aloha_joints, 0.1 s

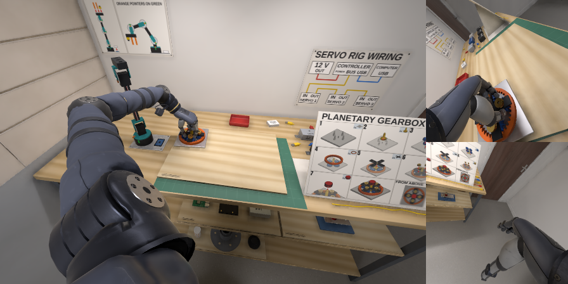R joints 38 123 -29 123 107 -52 18, 388 -434 268, 0 0 -100, 100 0 0, 96, tips 15 -12 123, 21 106 124, 4 106 125, -13 107 122, -28 104 102. L joints 32 90 -47 62 135 -68 -83, 410 637 55, 0 0 -100, -74 68 0, 17, tips 15 -25 125, 15 -69 125, 6 -43 73, -10 -40 65, -21 -39 58. Torso joints 585. Base. Head 52 40. Camera 102 67 547, 47 60 -64, 79 -62 0
[0.553, 1.568, -0.817, 1.079, 2.355, -1.194, -1.454, 0.17, 0.015, -0.025, 0.125, 0.015, -0.069, 0.125, 0.006, -0.043, 0.073, -0.010, -0.040, 0.065, -0.021, -0.039, 0.058, 0.667, 2.138, -0.507, 2.154, 1.874, -0.899, 0.321, 1.00, 0.015, -0.012, 0.123, 0.021, 0.106, 0.124, 0.004, 0.106, 0.125, -0.013, 0.107, 0.122, -0.028, 0.104, 0.102, 0.585, 0.000, 0.000, 0.000, 0.905, 0.696]

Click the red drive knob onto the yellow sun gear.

[0.484, 1.684, -0.897, 1.229, 2.479, -0.932, -1.284, 0.17, 0.015, -0.025, 0.125, 0.015, -0.069, 0.125, 0.006, -0.043, 0.073, -0.010, -0.040, 0.066, -0.021, -0.039, 0.060, 0.665, 2.138, -0.504, 2.155, 1.873, -0.900, 0.323, 1.00, 0.015, -0.012, 0.123, 0.021, 0.106, 0.124, 0.004, 0.106, 0.125, -0.013, 0.107, 0.122, -0.028, 0.104, 0.102, 0.585, 0.000, 0.000, 0.000, 0.905, 0.696]
